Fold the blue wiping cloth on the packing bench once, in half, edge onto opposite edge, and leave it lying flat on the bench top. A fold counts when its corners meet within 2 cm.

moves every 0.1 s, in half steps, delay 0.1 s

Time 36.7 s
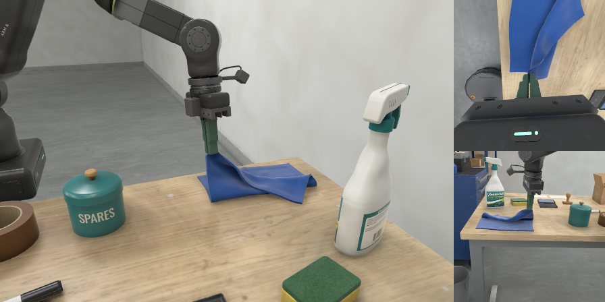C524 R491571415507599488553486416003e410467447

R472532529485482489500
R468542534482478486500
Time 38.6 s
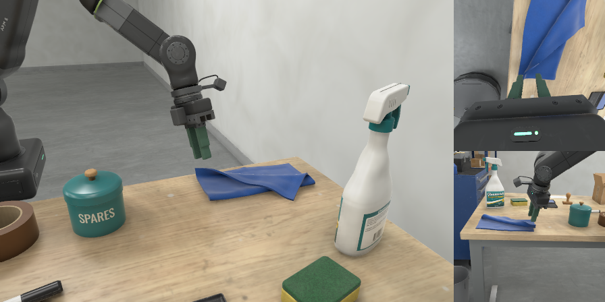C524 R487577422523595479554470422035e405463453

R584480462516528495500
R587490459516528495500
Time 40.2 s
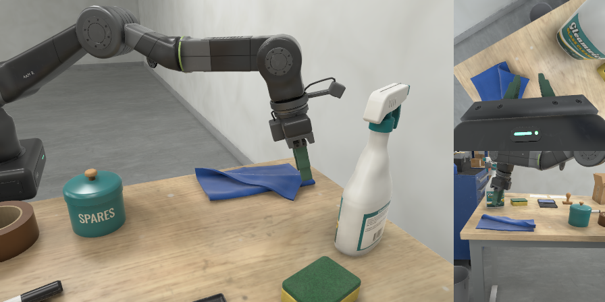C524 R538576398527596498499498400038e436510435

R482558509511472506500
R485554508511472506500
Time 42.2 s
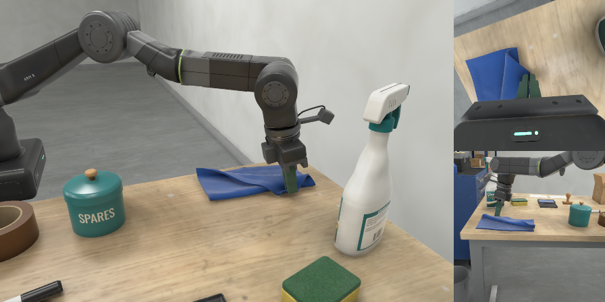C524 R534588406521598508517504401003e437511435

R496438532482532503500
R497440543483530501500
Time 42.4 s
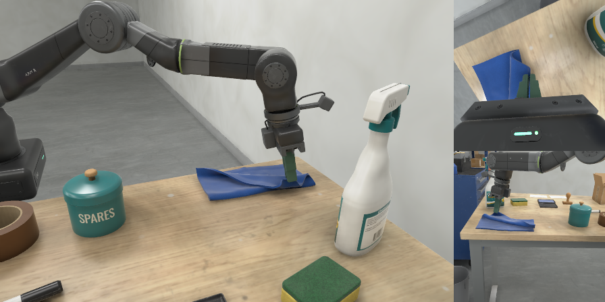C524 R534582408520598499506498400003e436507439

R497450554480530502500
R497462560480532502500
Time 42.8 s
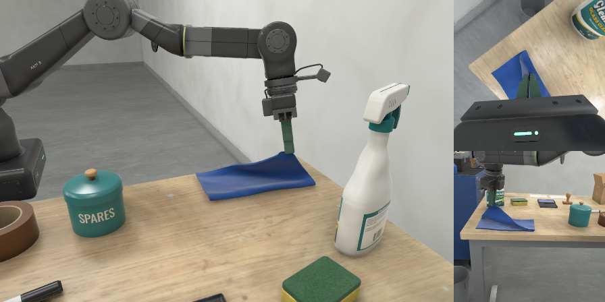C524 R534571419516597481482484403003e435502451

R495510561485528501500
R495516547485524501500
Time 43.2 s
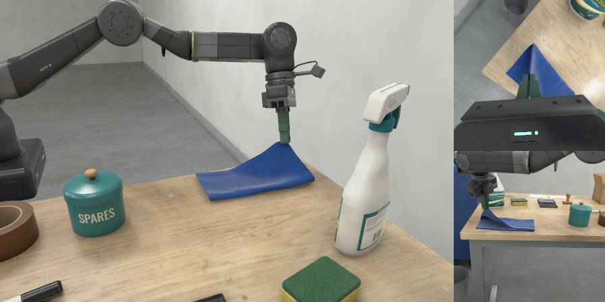C524 R534573433508594466462472412003e438508462

hold
hold
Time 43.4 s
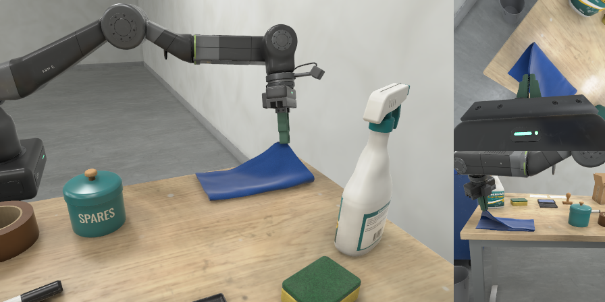C524 R534573433508594466461471413003e438508462

hold
R506514514489504496500
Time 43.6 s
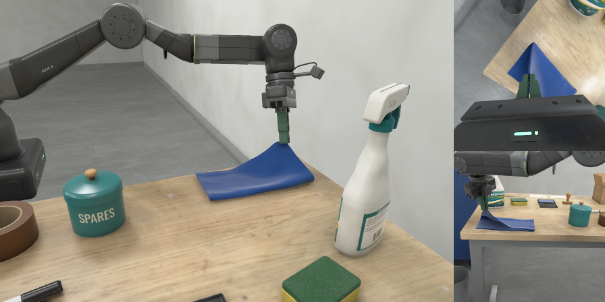C524 R534573433508594466461472412003e438508462

R512530527479506493500
R513544531475508494500
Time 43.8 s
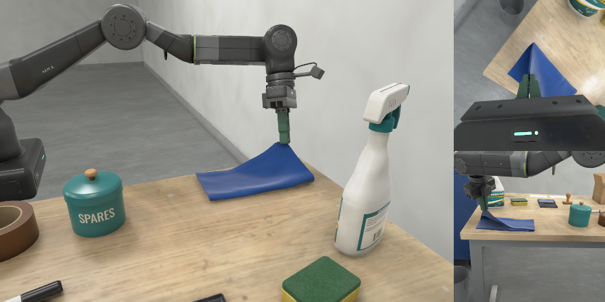C524 R534574434508593463460469414003e438510463

R508544521475508494500
R503540511481506494500
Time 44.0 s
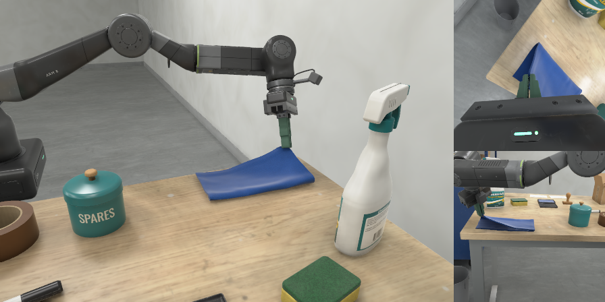C524 R536579437509589454457462418003e440515468

R499526504487504496523
R496512501
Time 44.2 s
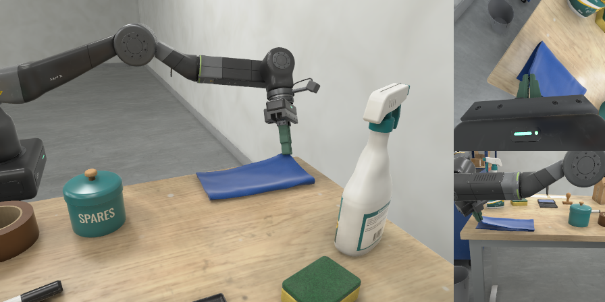C524 R537584439510584446453456423003e441521471

hold
hold
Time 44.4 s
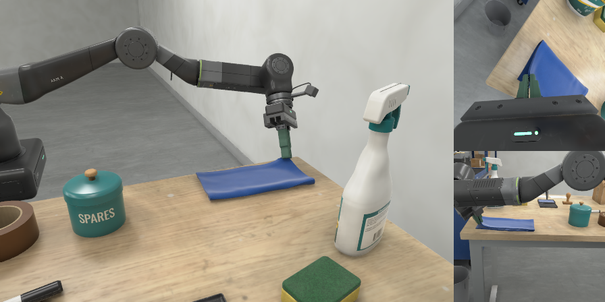C524 R537586439509583445453455424006e441521471

hold
hold
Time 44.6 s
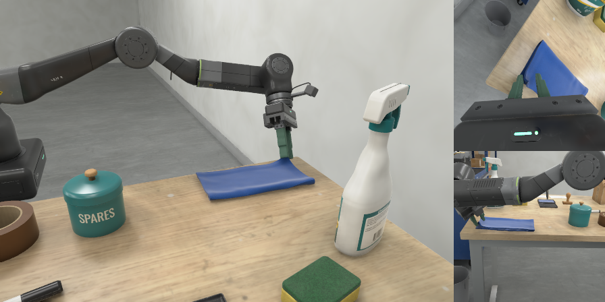C524 R537585439510583445453455424026e441521471

R497498501
hold
hold
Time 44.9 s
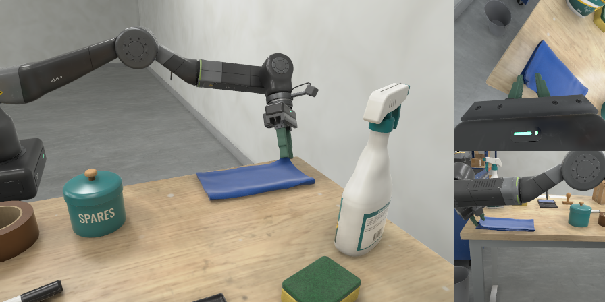C524 R537585439510583445453455424026e441521471

R494482511513502500505
R491466522525504502515
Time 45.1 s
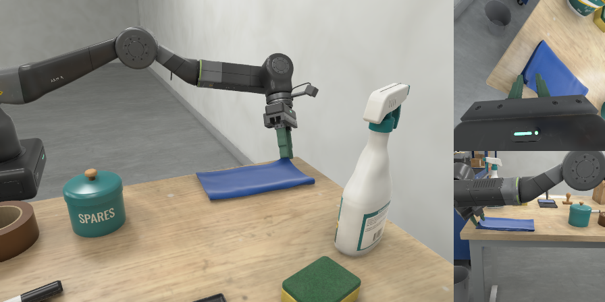C524 R537585439509584446453456424026e441521471

R486448529528506503500
R482444536530508503524
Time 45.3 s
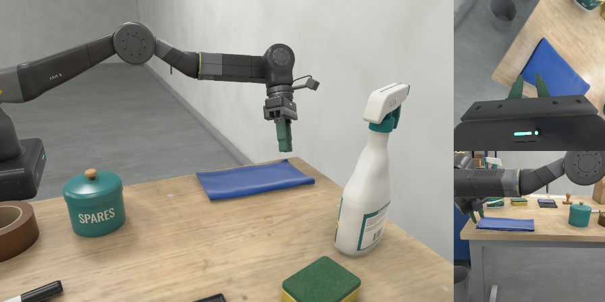C524 R536581442508589455452464420026e440518470

R475436538532508504500
R467436536534508505500
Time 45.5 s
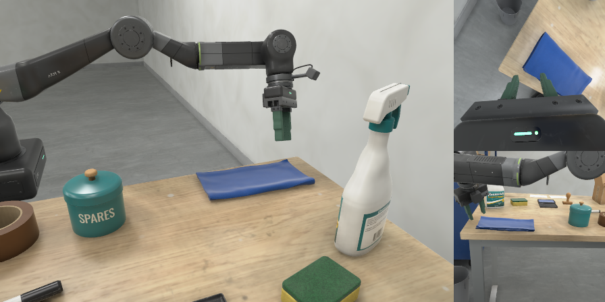C524 R534574446506594466449473418050e439515469

R460440531534508505500
R455448528532508504500
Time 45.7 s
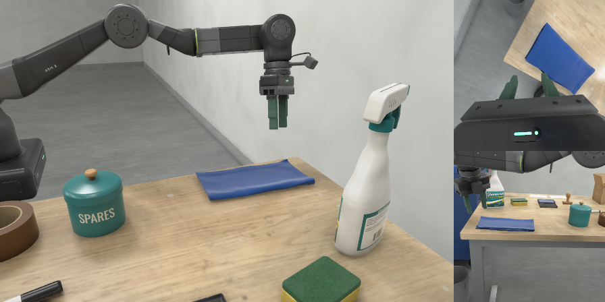C524 R530566451503598481447485417050e436504467

R457458522530508503500
R464468514527506502500
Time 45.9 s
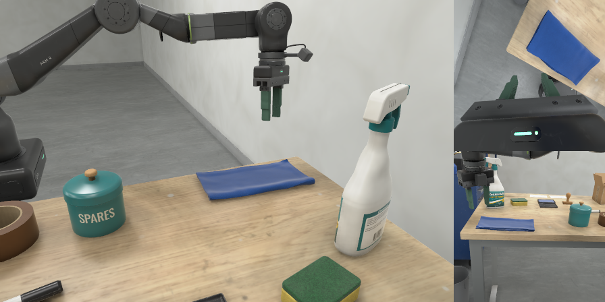C524 R526562453502599490445492417050e434500466

R479484506516504503500
R491494503506502502500
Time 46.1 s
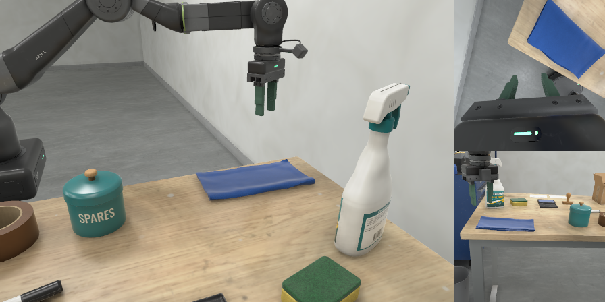C524 R523559454501600499443499418050e431493464

hold
hold
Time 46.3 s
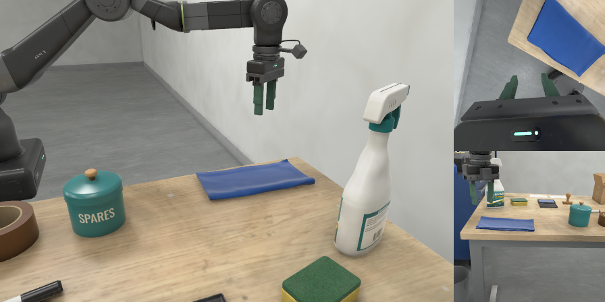C524 R523560454500600500443500418050e430493463

hold
hold
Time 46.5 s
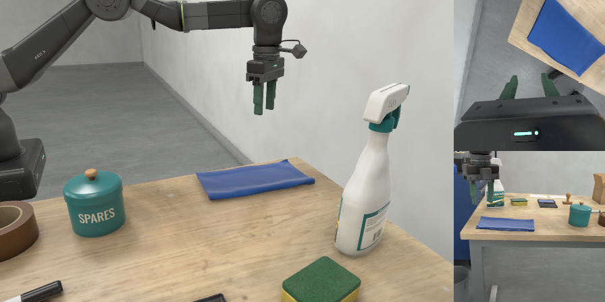C524 R523559454500600500443500418050e430493463

hold
hold
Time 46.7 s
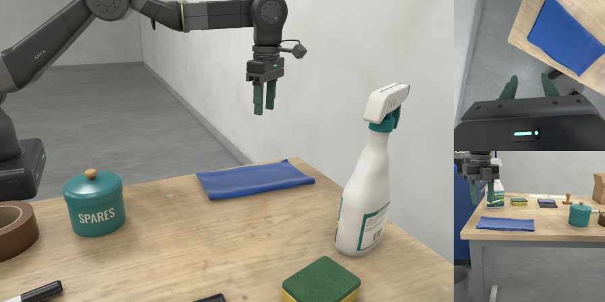C524 R523559454500600500443500418050e430493463

hold
hold
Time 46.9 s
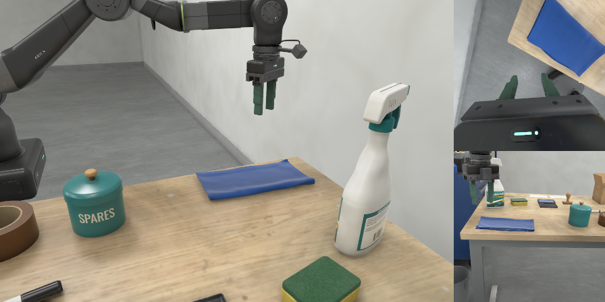C524 R523559454500600500443500418050e430493463

hold
hold
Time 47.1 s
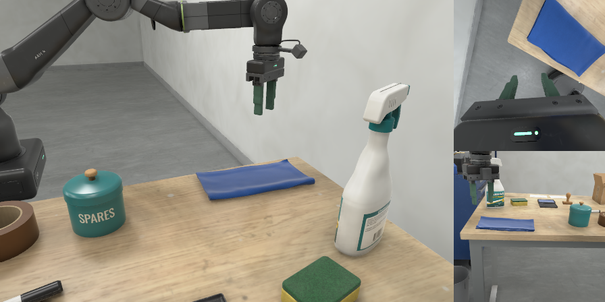C524 R523559454500600500443500418050e430493463

done
